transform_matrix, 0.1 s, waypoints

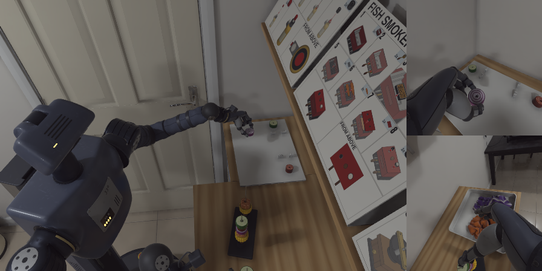R 540 -147 1177, 57 51 -64, 44 -85 -28, 96, tips 15 -12 123, 21 106 124, 4 106 125, -13 107 122, -28 104 102. L 432 607 968, 56 -15 -81, -27 -96 -1, 20, tips 15 -22 124, 14 -71 125, 7 -44 63, -10 -41 57, -22 -41 52. Base. Camera 594 -372 1967, -25 65 -72, 96 28 -8
right matrix: 0.690 0.444 0.571 0.540 0.124 -0.850 0.512 -0.147 0.713 -0.282 -0.642 1.177; gripper: 0.096; thumb: 0.015 -0.012 0.123; index: 0.021 0.106 0.124; middle: 0.004 0.106 0.125; ring: -0.013 0.107 0.122; little: -0.028 0.104 0.102
left matrix: 0.782 -0.269 0.562 0.432 -0.224 -0.963 -0.150 0.607 0.582 -0.008 -0.813 0.968; gripper: 0.020; thumb: 0.015 -0.022 0.124; index: 0.014 -0.071 0.125; middle: 0.007 -0.044 0.063; ring: -0.010 -0.041 0.057; little: -0.022 -0.041 0.052
base: 0.000 0.000 0.000

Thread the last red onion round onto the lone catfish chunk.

right matrix: 0.690 0.445 0.571 0.540 0.124 -0.850 0.512 -0.148 0.713 -0.282 -0.642 1.177
left matrix: 0.719 -0.465 0.517 0.445 -0.376 -0.885 -0.273 0.539 0.584 0.002 -0.811 1.004; gripper: 0.005; thumb: 0.016 -0.039 0.120; index: 0.017 -0.054 0.121; little: -0.022 -0.041 0.051
